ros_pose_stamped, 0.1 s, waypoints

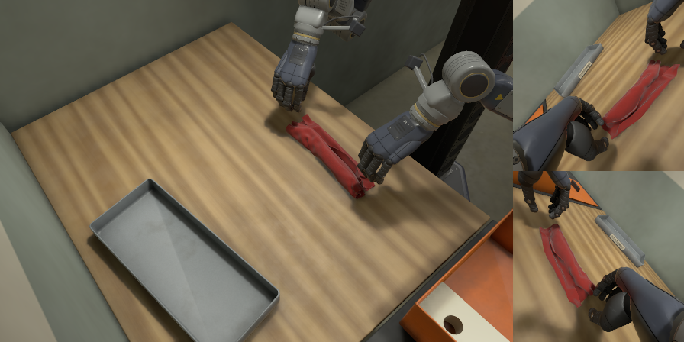R 455 -111 882, 0 0 -100, 90 44 0, 22, tips 15 28 124, 21 66 125, 4 65 125, -13 66 122, -28 68 109. L 457 138 894, 0 1 -100, -95 30 1, 22, tips 15 -28 124, 21 -65 125, 4 -66 125, -13 -66 122, -27 -68 109. Base. Camera 927 405 1574, -32 -49 -81, -80 60 -5
right_pose: {position: {x: 0.4551, y: -0.1108, z: 0.8819}, orientation: {x: 0.528, y: 0.849, z: -0.001, w: 0.001}}
right_gripper: {position: 0.0220}
right_thumb: {thumb_x: 0.0149, thumb_y: 0.0285, thumb_z: 0.1242}
right_index: {index_x: 0.0212, index_y: 0.0656, index_z: 0.1252}
right_middle: {middle_x: 0.0042, middle_y: 0.0654, middle_z: 0.1249}
right_ring: {ring_x: -0.0125, ring_y: 0.0657, ring_z: 0.1218}
right_little: {little_x: -0.0276, little_y: 0.0680, little_z: 0.1089}
left_pose: {position: {x: 0.4569, y: 0.1385, z: 0.8936}, orientation: {x: -0.591, y: 0.807, z: 0.005, w: 0.001}}
left_gripper: {position: 0.0224}
left_thumb: {thumb_x: 0.0150, thumb_y: -0.0281, thumb_z: 0.1243}
left_index: {index_x: 0.0210, index_y: -0.0653, index_z: 0.1253}
left_middle: {middle_x: 0.0038, middle_y: -0.0656, middle_z: 0.1248}
left_ring: {ring_x: -0.0126, ring_y: -0.0661, ring_z: 0.1219}
left_little: {little_x: -0.0273, little_y: -0.0680, little_z: 0.1090}
base: {forward: 0.0000, left: 0.0000, turn_left: 0.000}

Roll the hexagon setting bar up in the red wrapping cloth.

right_pose: {position: {x: 0.4551, y: -0.1108, z: 0.8863}, orientation: {x: 0.528, y: 0.849, z: -0.001, w: 0.001}}
right_gripper: {position: 0.0222}
right_thumb: {thumb_x: 0.0148, thumb_y: 0.0286, thumb_z: 0.1242}
right_index: {index_x: 0.0213, index_y: 0.0655, index_z: 0.1252}
right_middle: {middle_x: 0.0042, middle_y: 0.0652, middle_z: 0.1248}
right_little: {little_x: -0.0274, little_y: 0.0677, little_z: 0.1087}
left_pose: {position: {x: 0.4569, y: 0.1385, z: 0.8980}, orientation: {x: -0.591, y: 0.807, z: 0.005, w: 0.001}}
left_gripper: {position: 0.0231}
left_thumb: {thumb_x: 0.0150, thumb_y: -0.0283, thumb_z: 0.1250}
left_index: {index_x: 0.0210, index_y: -0.0659, index_z: 0.1248}
left_middle: {middle_x: 0.0041, middle_y: -0.0664, middle_z: 0.1245}
left_ring: {ring_x: -0.0127, ring_y: -0.0662, ring_z: 0.1211}
left_little: {little_x: -0.0272, little_y: -0.0681, little_z: 0.1089}
base: {forward: 0.0004, left: -0.0002, turn_left: 0.000}
